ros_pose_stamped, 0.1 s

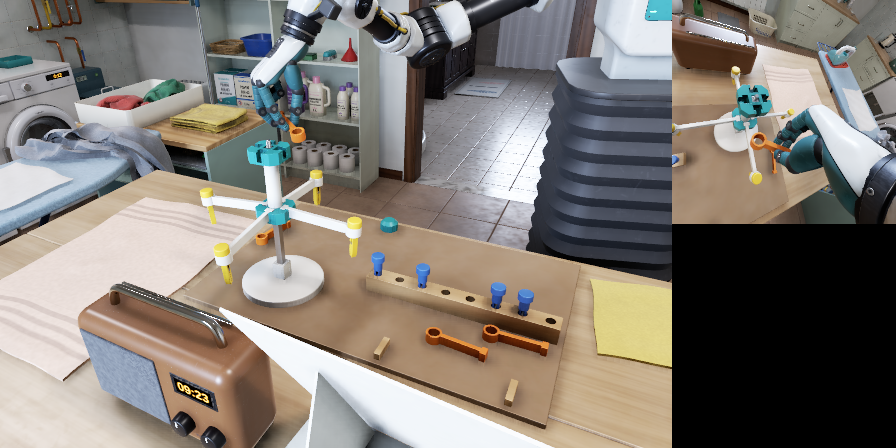R 438 -677 284, -3 15 -99, 57 -81 -14, 3, tips 15 35 124, 24 53 126, 6 54 125, -10 43 56, -22 41 51. Base. Camera 1239 -383 553, -84 -22 -49, -24 97 -4
pose: {position: {x: 0.4381, y: -0.6768, z: 0.2838}, orientation: {x: -0.951, y: -0.301, z: -0.010, w: 0.075}}
gripper: {position: 0.0029}
thumb: {thumb_x: 0.0146, thumb_y: 0.0355, thumb_z: 0.1242}
index: {index_x: 0.0236, index_y: 0.0528, index_z: 0.1257}
middle: {middle_x: 0.0060, middle_y: 0.0541, middle_z: 0.1248}
ring: {ring_x: -0.0101, ring_y: 0.0429, ring_z: 0.0559}
little: {little_x: -0.0219, little_y: 0.0415, little_z: 0.0506}
base: {forward: 0.0000, left: 0.0000, turn_left: 0.000}

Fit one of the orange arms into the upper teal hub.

pose: {position: {x: 0.4712, y: -0.6641, z: 0.3060}, orientation: {x: -0.896, y: -0.434, z: -0.074, w: 0.063}}
gripper: {position: 0.0000}
thumb: {thumb_x: 0.0167, thumb_y: 0.0505, thumb_z: 0.1191}
index: {index_x: 0.0218, index_y: 0.0452, index_z: 0.1223}
middle: {middle_x: 0.0057, middle_y: 0.0488, middle_z: 0.1220}
ring: {ring_x: -0.0106, ring_y: 0.0424, ring_z: 0.0563}
little: {little_x: -0.0214, little_y: 0.0412, little_z: 0.0509}
base: {forward: 0.0000, left: 0.0002, turn_left: 0.000}
